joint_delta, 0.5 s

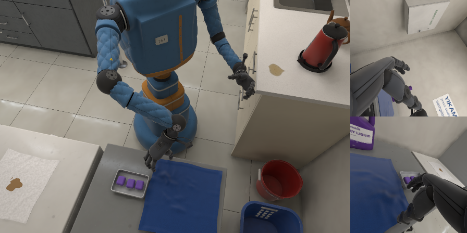R joints 90 30 -114 72 -116 88 -39, 599 -342 925, 12 -1 -99, 0 -100 1, 75, tips 16 1 124, 28 93 125, 6 93 125, -17 93 121. L joints 10 18 -16 99 141 -24 -7, 527 120 1090, 15 -87 46, -99 -17 1, 89, tips 17 6 124, 28 -99 125, 6 -100 125, -17 -100 121. Torso joints 421. Camera 939 -480 1888, -45 28 -85, 54 84 -1

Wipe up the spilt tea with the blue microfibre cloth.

R459479493456486466504501t500499500i500500500m500500500r500500500 L500500500499500500500501t500500500i500500500m500499500r500500500
